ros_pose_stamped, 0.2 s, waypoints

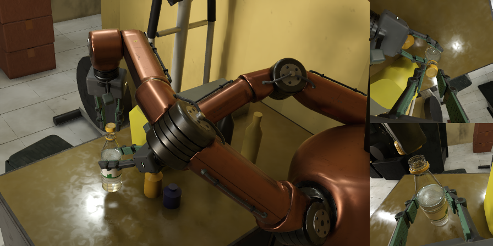R 673 398 120, 81 35 -47, 40 -92 0, 62. L 674 402 253, 13 -13 -98, 71 71 0, 30. Camera -193 928 989, 59 -56 -58, -64 -77 9
right_pose: {position: {x: 0.6726, y: 0.3977, z: 0.1199}, orientation: {x: -0.840, y: -0.173, z: -0.504, w: 0.105}}
right_gripper: {position: 0.0620}
left_pose: {position: {x: 0.6737, y: 0.4018, z: 0.2528}, orientation: {x: 0.380, y: 0.921, z: -0.035, w: 0.083}}
left_gripper: {position: 0.0305}

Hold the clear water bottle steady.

right_pose: {position: {x: 0.6730, y: 0.3970, z: 0.1204}, orientation: {x: -0.841, y: -0.170, z: -0.502, w: 0.104}}
right_gripper: {position: 0.0562}
left_pose: {position: {x: 0.6738, y: 0.4015, z: 0.2428}, orientation: {x: 0.381, y: 0.920, z: -0.033, w: 0.083}}
left_gripper: {position: 0.0248}
